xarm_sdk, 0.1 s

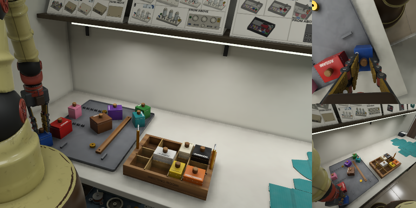R 257 411 950, 0 -1 -100, -100 -4 0, 28. Base. Camera -55 -549 1545, 65 61 -45, 71 -70 6
arm.set_servo_cartesian([256.7, 411.3, 949.5, -179.9, -0.3, -87.4])
arm.set_gripper_position(179)
base.move(0.0, 0.0, 0.0)

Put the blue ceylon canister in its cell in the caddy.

arm.set_servo_cartesian([256.8, 411.3, 948.9, -179.8, -0.3, -87.4])
arm.set_gripper_position(0)
base.move(0.1, -0.1, 0.0)
